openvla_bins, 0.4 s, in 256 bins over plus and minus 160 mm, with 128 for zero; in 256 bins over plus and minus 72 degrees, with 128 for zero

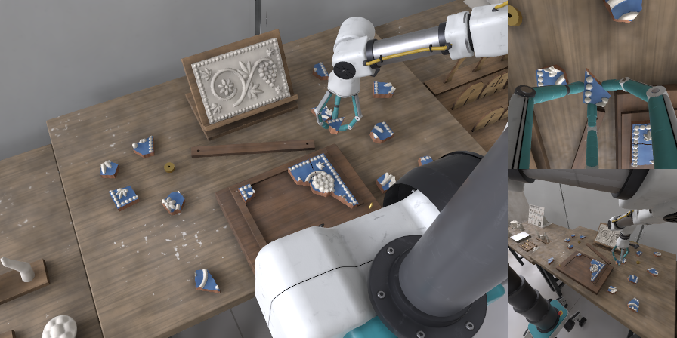R 222 -126 1203, 0 54 84, -16 83 -54, 28, tips 0 -19 199, 19 11 199, -17 10 200. Base. Camera 997, 0 -55 -84

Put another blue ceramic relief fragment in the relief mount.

91 159 92 128 125 124 19 128 128 128 128 128 128 128 128 128 128 128 128
